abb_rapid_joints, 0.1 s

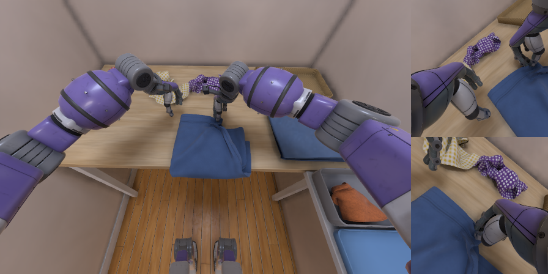R joints 87 24 -75 79 54 -74 51, 553 -52 832, -34 4 -94, 94 8 -34, 0, tips 16 44 122, 23 56 125, 6 53 124, -10 43 55. L joints 73 37 -51 96 48 -71 30, 564 121 888, -11 -7 -99, -95 29 9, 56, tips 15 -12 124, 24 -82 125, 6 -82 125, -10 -40 66. Torso joints 443. Base. Head 0 57. Camera 151 0 1313, 54 0 -84, 0 -100 0
T_ROB_R: MoveAbsJ [86.7,24.0,-75.4,79.0,53.7,-73.6,51.1], vmax, fine, tool0;
T_ROB_R: g_MoveTo 0.0;
T_ROB_R: Set_thumb [16.2,44.5,121.6];
T_ROB_R: Set_index [23.2,55.5,124.8];
T_ROB_R: Set_middle [6.4,53.4,123.7];
T_ROB_R: Set_ring [-10.1,42.8,55.3];
T_ROB_L: MoveAbsJ [72.8,36.6,-51.3,95.7,47.7,-71.1,30.0], vmax, fine, tool0;
T_ROB_L: g_MoveTo 55.5;
T_ROB_L: Set_thumb [14.9,-11.5,124.1];
T_ROB_L: Set_index [23.5,-82.1,125.4];
T_ROB_L: Set_middle [6.1,-82.0,125.1];
T_ROB_L: Set_ring [-10.1,-40.0,65.6];
Set_torso [442.7];
Set_base [0.0,0.0,0.0];
Set_head [0.0,57.2];

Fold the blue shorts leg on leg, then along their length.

T_ROB_R: MoveAbsJ [86.4,24.3,-75.3,79.2,53.6,-72.7,50.5], vmax, fine, tool0;
T_ROB_R: Set_thumb [17.0,58.4,115.5];
T_ROB_R: Set_index [21.3,46.1,121.0];
T_ROB_R: Set_middle [5.4,47.4,120.6];
T_ROB_R: Set_ring [-10.0,42.0,56.0];
T_ROB_L: g_MoveTo 55.8;
T_ROB_L: Set_thumb [15.0,-11.3,124.1];
T_ROB_L: Set_index [23.5,-82.3,125.4];
T_ROB_L: Set_ring [-10.1,-40.0,65.4];
